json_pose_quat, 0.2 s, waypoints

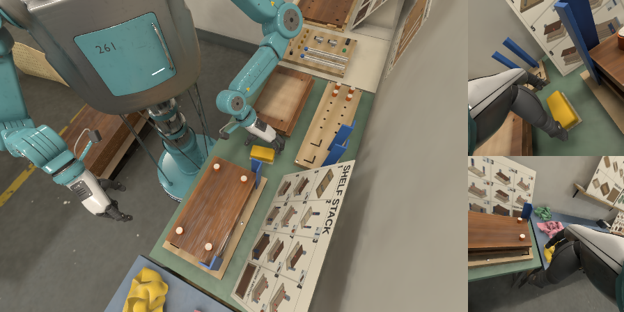R 433 -163 221, -1 25 -97, 100 -1 -1, 47, tips 16 4 125, 16 89 125, 6 44 74. L 375 276 76, 0 0 -100, -64 -77 0, 96, tips 15 12 123, 24 -106 124, 7 -106 125. Base. Camera 719 62 808, -43 13 -89, 41 91 -6
{"right": {"position": [0.433, -0.163, 0.221], "rotation": [0.093, -0.706, -0.697, -0.085], "gripper": 0.047, "thumb": [0.016, 0.004, 0.125], "index": [0.016, 0.089, 0.125], "middle": [0.006, 0.044, 0.074]}, "left": {"position": [0.375, 0.276, 0.076], "rotation": [0.002, -0.940, 0.340, 0.000], "gripper": 0.096, "thumb": [0.015, 0.012, 0.123], "index": [0.024, -0.106, 0.124], "middle": [0.007, -0.106, 0.125]}, "base": [0.000, 0.000, 0.000]}

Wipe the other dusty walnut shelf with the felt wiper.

{"right": {"index": [0.016, 0.089, 0.126]}, "left": {"position": [0.379, 0.280, 0.054], "rotation": [0.002, -0.942, 0.336, 0.000]}}
